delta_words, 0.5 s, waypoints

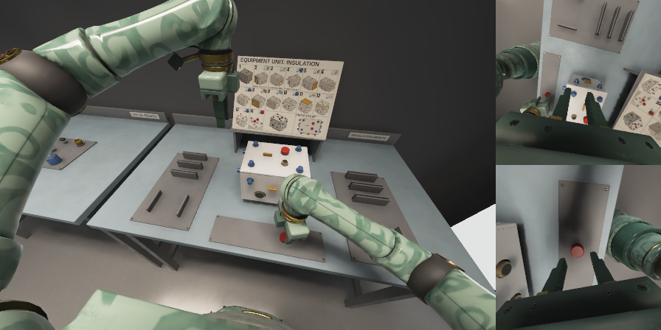R 119 515 212, 0 100 0, 14 0 -99, 45. L -66 227 395, -1 100 0, 17 0 99, 28. Base. Camera 573, 0 71 70, 100 0 0

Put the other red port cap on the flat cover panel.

R right 1 down 42 away 2 ccw 2 L right 0 tipaway 0
